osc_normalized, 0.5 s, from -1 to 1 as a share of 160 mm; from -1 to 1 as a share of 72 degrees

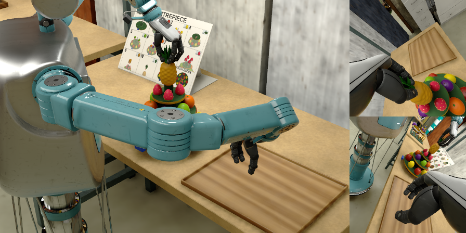R 482 -310 1083, -1 0 -100, -21 98 0, 42, tips 15 18 124, 21 75 126, 4 75 125. L 402 181 1177, -3 4 -100, -78 62 5, 11, tips 15 -31 124, 21 -54 124, 3 -61 125. Base. Camera 30 -1367 1897, 21 84 -51, 97 -26 -2

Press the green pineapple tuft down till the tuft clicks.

[0.000, 0.000, 0.000, 0.000, 0.000, 0.000, 0.12, 0.000, 0.000, 0.000, 0.000, 0.000, 0.000, 0.000, 0.000, 0.000, 0.000, 0.000, 0.000, 0.000, 0.000, 0.000, 0.21, 0.001, 0.059, 0.001, 0.000, -0.101, 0.005, 0.005, -0.074, 0.001, 0.000, 0.000, 0.000]
